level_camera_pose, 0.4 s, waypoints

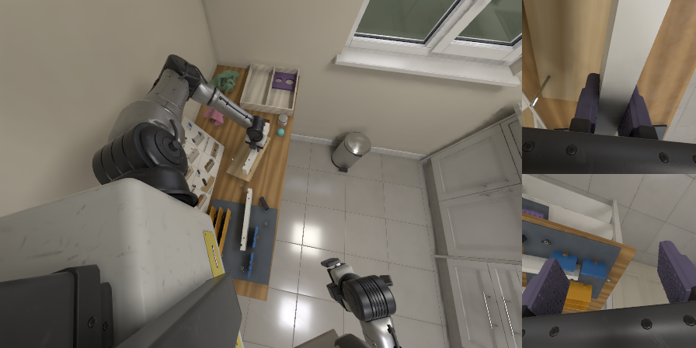R 229 617 -111, 0 100 0, 34 0 -94, 94. L -24 805 463, 0 100 0, 92 0 -40, 22. Base. Head 70 69. Camera 1807, 0 93 36, 100 0 0
R557654222500600500534500406094 L494701366500600500592500460022 B500500500 E500500

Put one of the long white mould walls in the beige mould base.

L494703366500600500592500461000
